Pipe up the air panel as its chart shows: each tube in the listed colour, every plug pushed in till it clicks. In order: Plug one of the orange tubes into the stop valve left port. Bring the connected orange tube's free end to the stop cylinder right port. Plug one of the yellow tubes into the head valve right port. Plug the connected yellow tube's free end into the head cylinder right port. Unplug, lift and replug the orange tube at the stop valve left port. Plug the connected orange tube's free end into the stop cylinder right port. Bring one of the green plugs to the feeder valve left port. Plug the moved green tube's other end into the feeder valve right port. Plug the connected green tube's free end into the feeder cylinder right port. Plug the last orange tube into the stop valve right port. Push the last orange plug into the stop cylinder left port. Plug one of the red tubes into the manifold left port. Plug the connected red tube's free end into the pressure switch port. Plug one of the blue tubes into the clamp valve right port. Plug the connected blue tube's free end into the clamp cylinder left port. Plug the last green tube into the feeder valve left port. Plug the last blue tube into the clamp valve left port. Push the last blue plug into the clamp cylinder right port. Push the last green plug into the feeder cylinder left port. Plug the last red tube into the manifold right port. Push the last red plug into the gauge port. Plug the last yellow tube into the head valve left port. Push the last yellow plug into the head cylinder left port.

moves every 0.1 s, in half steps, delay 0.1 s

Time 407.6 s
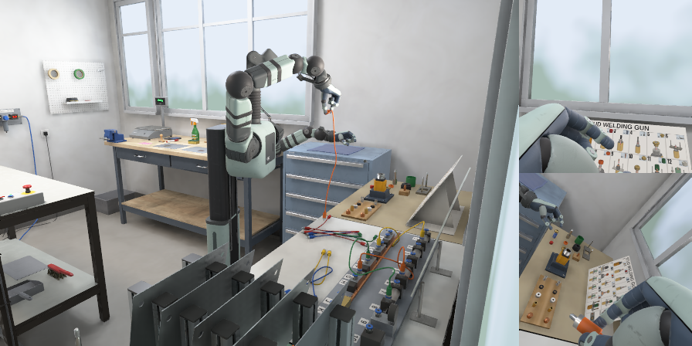C515 R561535600498599514589495546002t517529605i513549605m506538552r492536547e479509552 L616581709530541414411545491017t513481605i513440605m506463562r492466555e518601764

R421552445474520501500e470538457
R434554442476522502500e474538462
R446556436476520502500t503519492i495480490e479534469
R469560429476520502500t509517493i493481490e487528475
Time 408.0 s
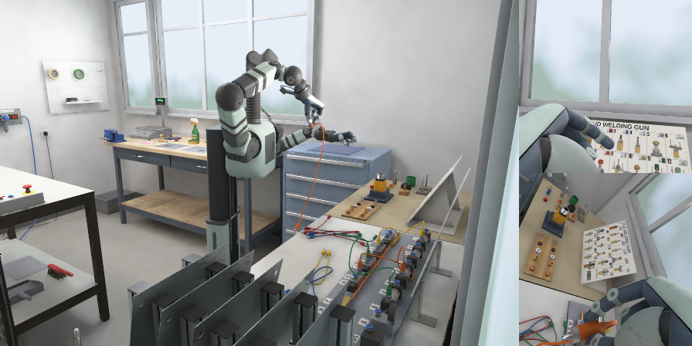C515 R548546589498600498594502534000t509532603i525546605m506538552r492536547e474516545 L616581709530541414411545491017t513481605i513440605m506463562r492466555e518601764

R494564422476520502500t513516494i495480490
R514566420474520501500t514519493i501482492
R524564420474520501500t507521492i503484493
R526564419476522499500t500520493
